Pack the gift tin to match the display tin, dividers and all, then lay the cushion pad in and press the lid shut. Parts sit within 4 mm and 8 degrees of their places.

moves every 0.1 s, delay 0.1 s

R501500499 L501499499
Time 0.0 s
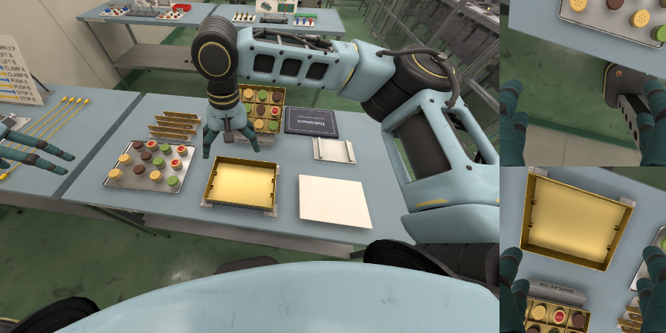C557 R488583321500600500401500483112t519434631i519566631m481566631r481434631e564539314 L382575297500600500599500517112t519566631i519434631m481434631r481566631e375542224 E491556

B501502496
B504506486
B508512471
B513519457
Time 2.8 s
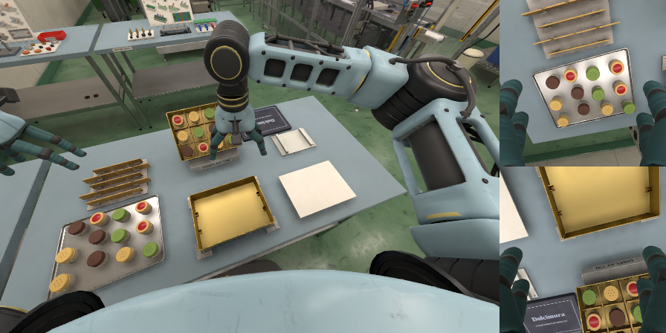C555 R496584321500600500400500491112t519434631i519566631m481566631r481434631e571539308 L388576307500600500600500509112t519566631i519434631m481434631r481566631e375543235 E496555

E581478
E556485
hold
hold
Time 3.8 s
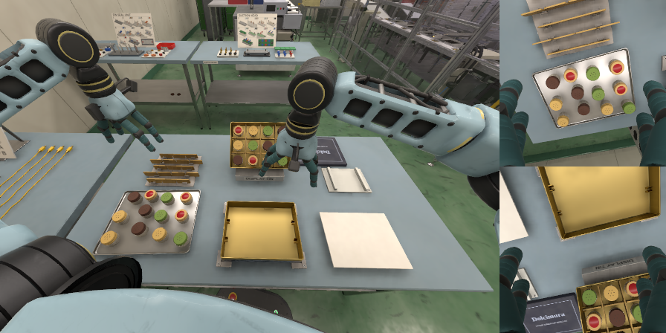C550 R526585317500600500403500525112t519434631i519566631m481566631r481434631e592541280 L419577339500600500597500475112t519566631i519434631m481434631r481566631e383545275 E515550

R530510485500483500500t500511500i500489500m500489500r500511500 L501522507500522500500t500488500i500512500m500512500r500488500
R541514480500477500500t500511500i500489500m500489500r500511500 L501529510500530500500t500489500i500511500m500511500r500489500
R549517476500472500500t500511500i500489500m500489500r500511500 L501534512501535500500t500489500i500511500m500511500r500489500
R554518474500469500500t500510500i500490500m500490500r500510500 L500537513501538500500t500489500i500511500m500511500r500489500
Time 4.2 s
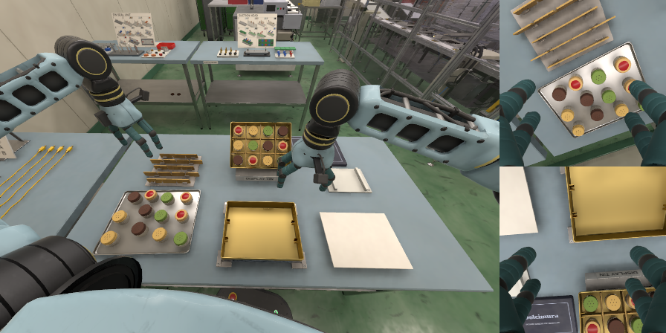C550 R536589312500600500400500504087t519449631i519552632m481552632r481448632e600544275 L420585342500600499587499450087t519551631i519448631m481448631r481552631e383545276 E515550

R556519473499468500500i500489500m500489500r500511500e542512456 L500538513501539500500t500489500i500511500m500511500r500489500e503504509
R557519472499467499500i500498500m500498500r500502500 L500538513501539500500t500489500i500511500m500511500r500489500e504505510
R557519472499467499500t500508499i500489499m500489499r500511499 L500539514501539500500t500489500i500511500m500511500r500489500
R557519472499467499500t500500499i500500499m500500499r500500499 L500538514501539499500t500488500i500511500m500511500r500489500
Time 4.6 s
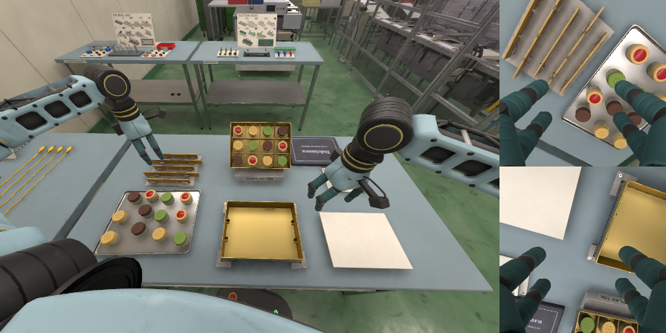C550 R555596303499600500406499466069t519457631i519543632m481543632r481457632e615548261 L419599347500600499555499416060t519537631i519461631m481461631r481539631e384546279 E515550

R557520472499467499500t500498500 L499537513501538499500t500488500i500512500m500512500r500488500
R557520472500467499500i500504500m500504500r500496500 L500534512501535500500t500487500i500512500m500512500r500488500
R557519472500467499500 L500528510501529500500t500488500i500513500m500513500r500487500
R557519472500468499500 L500520507501521500500t500494499i500512499m500512499r500488499
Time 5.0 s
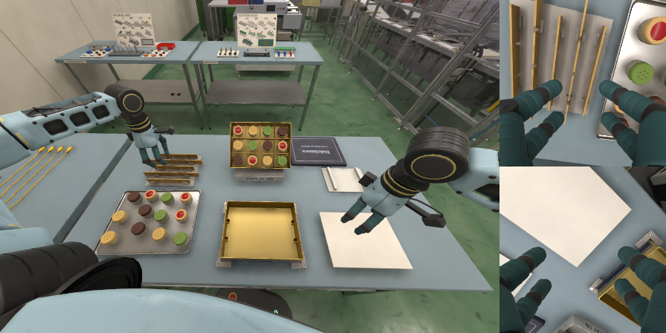C550 R575603294499600501427500432069t519457631i519542631m481542631r481458631e626552240 L419612352500600499514499401031t519521632i519474632m481474632r481526632e386547283 E515550

R556519472499468499500 L500511503501512500500t500496499i500506499m500506499r500494499
R555519473499468499500 L500504501
R552518474500469499500 Lt500492498i500509497m500509497r500491497
R548516477500472499500 Lt500499500i500502500m500503500r500498500
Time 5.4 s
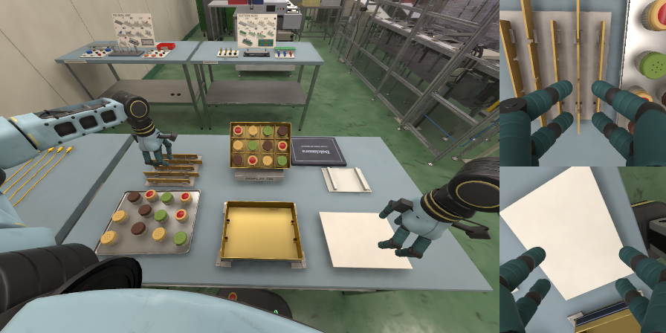C550 R594609286499600500458500409070t519457631i519543631m481543631r481457631e629553219 L419616354500600499499499400017t519515631i519483631m481483631r481517631e387547285 E515550

R538513481500478499500 Lt500493498i500512496m500512496r500488496
R526508487500485499500 Lt500503501i500498501m500498501r500502501
R514504493500492499500
R506501497
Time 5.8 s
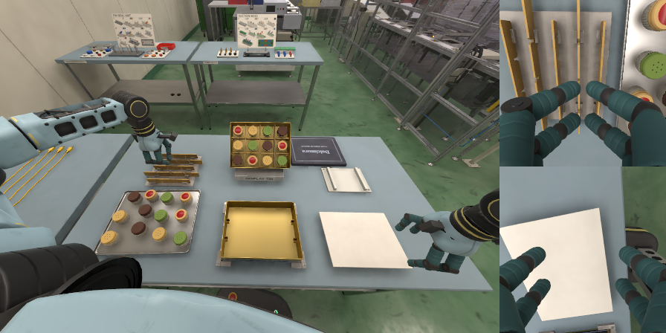C550 R606614280499600500482500402070t519457631i519543631m481543631r481457631e627552207 L419616354500600500499500400007t519512630i519489629m481489629r481511629e387547285 E515550

hold
R500500499500500500500 Li500499501m500499501r500501501
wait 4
L500499498
R500499498
hold
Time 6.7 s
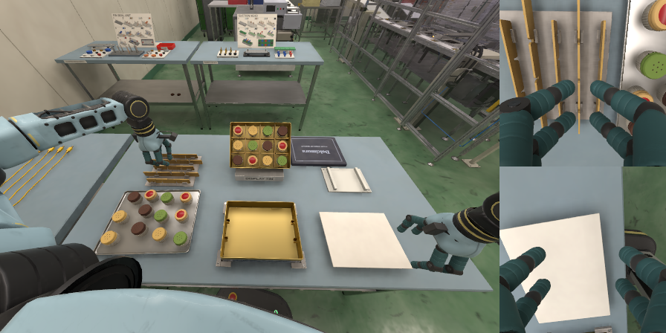C550 R607614280500600500484500401070t519457631i519543631m481543631r481457631e627552206 L419616354500600500499500400014t519515631i519485631m481485631r481515631e387547285 E515550

hold
hold
hold
L499508500
L499517500
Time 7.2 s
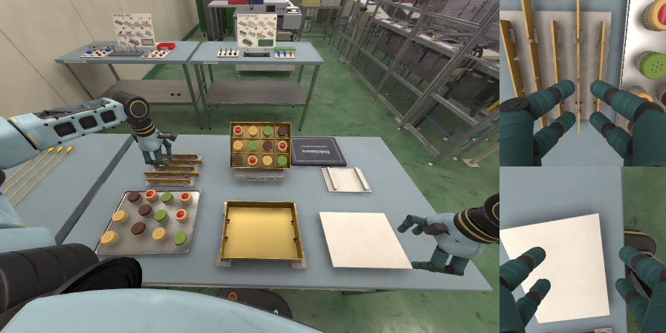C550 R607614279500600500484500401070t519457631i519543631m481543631r481457631e627552206 L419616353500600500499500400014t519515631i519485631m481485631r481515631e387547285 E515550

L498530501
L498536502
L498537502
L499533502e504510508
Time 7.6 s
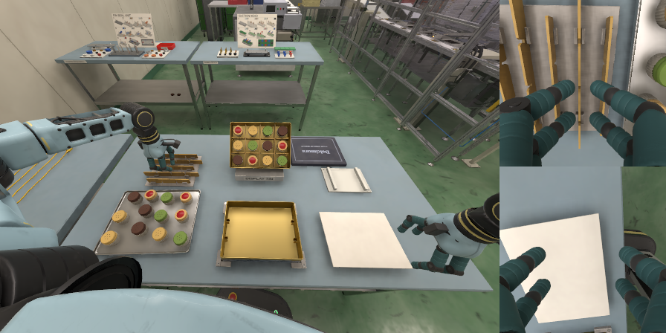C550 R608614279500600500484500401070t519457631i519543631m481543631r481457631e627552206 L418626354500600499499499400014t519515631i519485631m481485631r481515631e388548287 E515550

L499527501
L499521499
L499513499
L500506499
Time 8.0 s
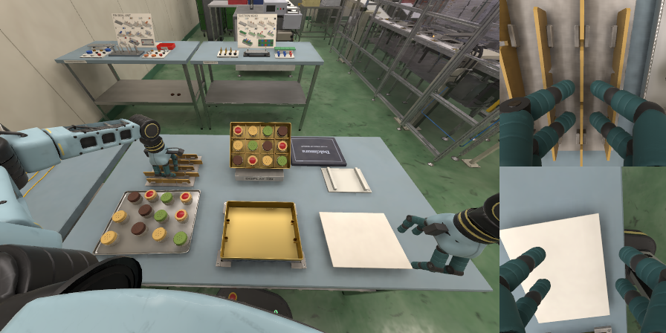C550 R607614279500600500484500401070t519457631i519543631m481543631r481457631e627552206 L418636355500600499499499400014t519515631i519485631m481485631r481515631e390551290 E515550

hold
hold
hold
Lt500496500i500505500m500505500r500495500
hold
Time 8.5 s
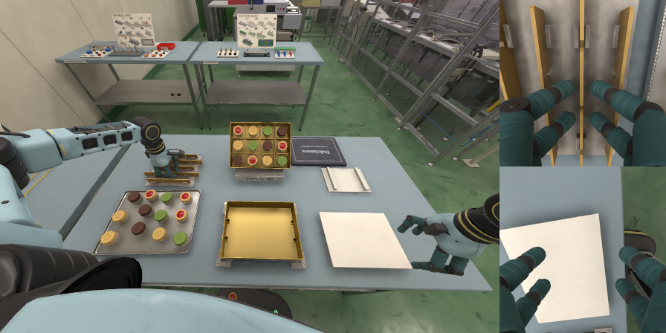C550 R607614279500600500484500401070t519457631i519543631m481543631r481457631e627552206 L418637355500600500499500400014t519515631i519485631m481485631r481515631e390552290 E515550

Lt500496500i500505500m500505500r500495500
Lt500496500i500506500m500506500r500494500
Lt500496500i500505500m500505500r500495500
Lt500496500i500505500m500505500r500495500
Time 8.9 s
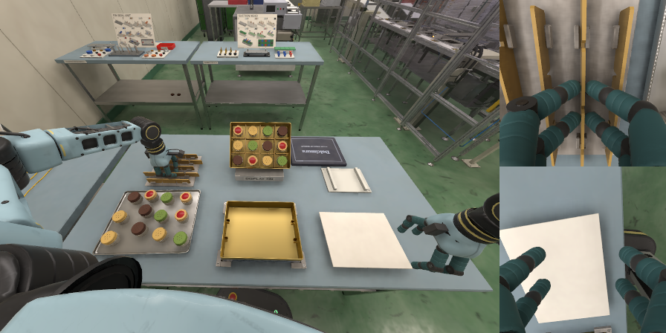C550 R607614279500600500484500401070t519457631i519543631m481543631r481457631e627552206 L418637355500600500499500400002t519509631i519491631m481491631r481509631e390552290 E515550

Lt500499499i500504498m500504498r500496498
Lt500494497i500511494m500511494r500489494
Lt500490495i500518490m500518490r500482490
Lt500489494i500519489m500519489r500480489
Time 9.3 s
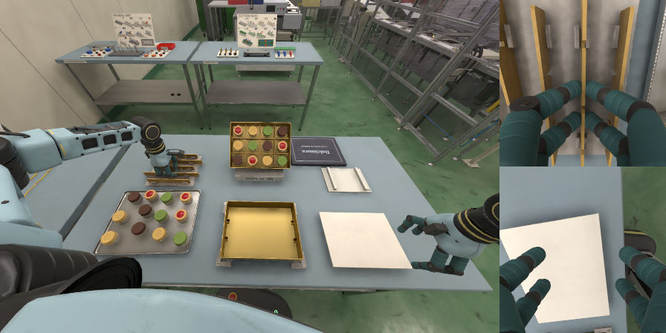C550 R607614279500600500484500401070t519457631i519543631m481543631r481457631e627552206 L418637355500600500499500400000t519508630i519493631m481493631r481508631e390552290 E515550

L500497499i500518490
L500487499m500518490
L501475498t500490495
L508461494
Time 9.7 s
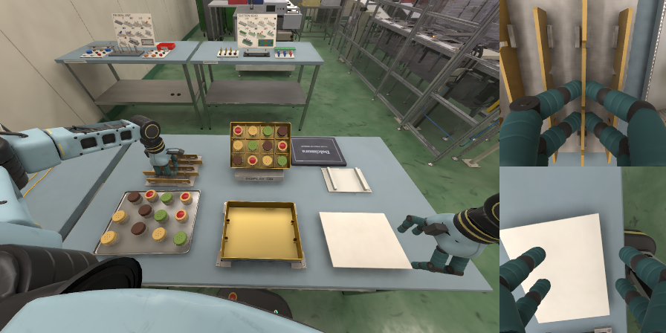C550 R607614279500600500484500401070t519457631i519543631m481543631r481457631e627552205 L418634355500600500499500400000t519507630i519494631m481494631r481507631e390551290 E515550

L518455489
L534462480
L548476473
L557489467
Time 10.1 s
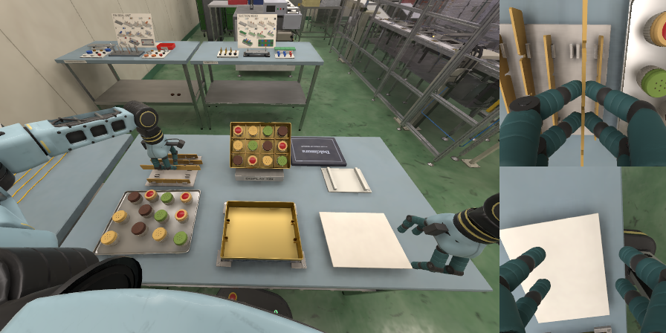C550 R608614279500600500484500401070t519457631i519543631m481543631r481457631e627552206 L426621351500600501499501400000t519507630i519494631m481494631r481507631e388550286 E515550

L561495466e509493512
L562497464e512492516
L562498464e517491521
L562498464e522492525
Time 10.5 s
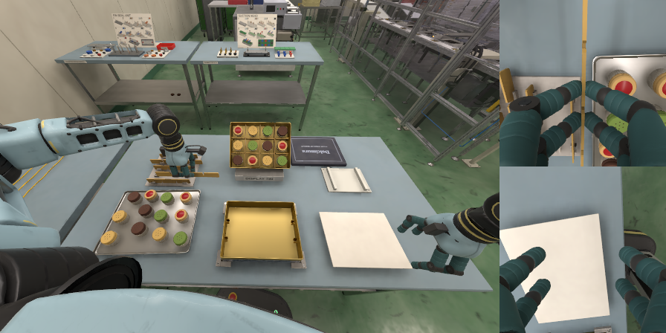C550 R607614279500600500484500401070t519457631i519543631m481543631r481457631e627552206 L446619340499600501499501400000t519507630i519494631m481494631r481507631e390548289 E515550

L561498465e525492527
L561498464e531490529
L561499464
L562498464
